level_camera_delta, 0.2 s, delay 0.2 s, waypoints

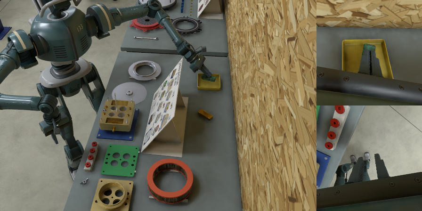R -444 1068 930, 0 100 0, -79 0 -61, 26. L 276 1133 1461, 71 65 -29, -38 0 -93, 2. Base. Camera 2019, -1 68 73, 100 1 0

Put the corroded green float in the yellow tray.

R500500499500500500501 L501510500500500500501 B500500500
